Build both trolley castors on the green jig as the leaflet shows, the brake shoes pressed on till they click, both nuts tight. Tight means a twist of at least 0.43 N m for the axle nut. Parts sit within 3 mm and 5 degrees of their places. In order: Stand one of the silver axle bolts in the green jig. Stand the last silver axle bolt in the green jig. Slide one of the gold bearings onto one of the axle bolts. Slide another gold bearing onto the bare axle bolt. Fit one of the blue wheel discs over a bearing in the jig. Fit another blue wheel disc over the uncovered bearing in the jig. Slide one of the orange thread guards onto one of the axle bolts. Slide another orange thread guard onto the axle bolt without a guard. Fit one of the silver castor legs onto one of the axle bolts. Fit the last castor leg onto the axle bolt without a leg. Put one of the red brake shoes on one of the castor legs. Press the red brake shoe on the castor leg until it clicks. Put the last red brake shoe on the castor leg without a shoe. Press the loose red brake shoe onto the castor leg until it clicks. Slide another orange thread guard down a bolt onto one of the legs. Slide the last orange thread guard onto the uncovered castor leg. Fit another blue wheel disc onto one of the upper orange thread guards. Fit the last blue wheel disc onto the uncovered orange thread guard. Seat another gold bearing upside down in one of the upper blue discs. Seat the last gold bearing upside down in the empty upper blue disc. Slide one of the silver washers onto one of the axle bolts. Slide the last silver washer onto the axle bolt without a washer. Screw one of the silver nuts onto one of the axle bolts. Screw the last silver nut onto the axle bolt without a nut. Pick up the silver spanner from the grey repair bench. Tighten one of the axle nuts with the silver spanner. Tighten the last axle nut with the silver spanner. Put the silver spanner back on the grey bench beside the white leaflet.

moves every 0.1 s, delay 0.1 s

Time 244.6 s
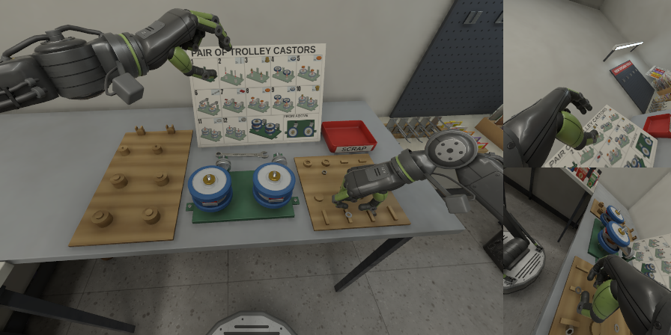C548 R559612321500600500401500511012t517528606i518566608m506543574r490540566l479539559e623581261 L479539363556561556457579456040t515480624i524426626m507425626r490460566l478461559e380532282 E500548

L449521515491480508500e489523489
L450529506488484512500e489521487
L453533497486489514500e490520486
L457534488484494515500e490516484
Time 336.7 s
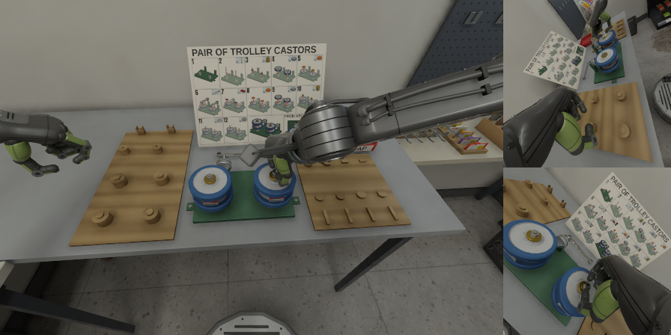C548 R512594332501600499461501592010t518529606i517565607m506543574r490540566l478539560e590515299 L406578326500600502417501445013t518473606i517433607m506456575r490460566l478461559e365550245 E500548

R501499501500466501500
R501500501499469500500
R500499501499469501500
R500499500500469501500e514527503
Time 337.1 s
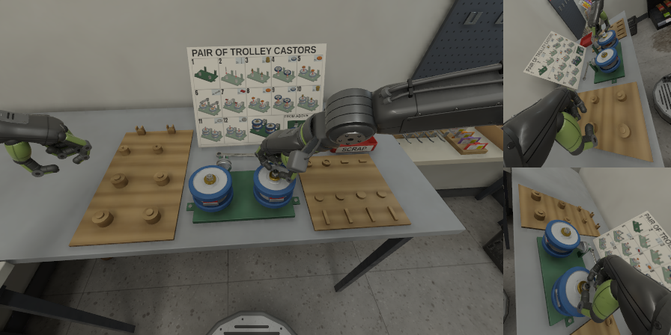C548 R512594333500600499421501561010t518529606i517565607m506543574r490540566l478539560e599518295 L406579326500600502417501445013t518473606i517433607m506456575r490460566l478461559e365550245 E500548

R501499499500469501500e513542508
R502500499500468500500e508548511
R501500499500462500500e499552515
R500500498500456500500
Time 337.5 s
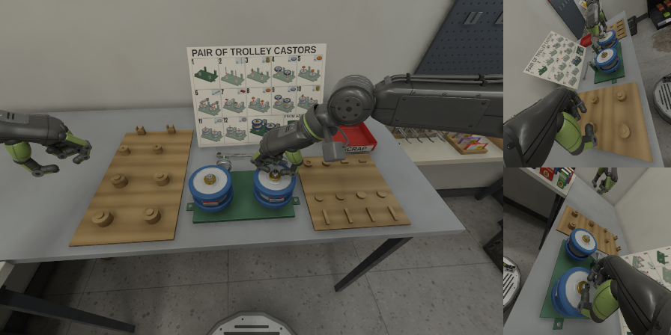C548 R512594333500600499402500518010t518529606i517565607m506543574r490540566l478539560e603533297 L406578326500600502417501445013t518473606i517433607m506456575r490460566l478461559e365550245 E500548

R500500497500450500500
R499500497500445501500
R499500497500442501500
R500500498501441500500e451505524
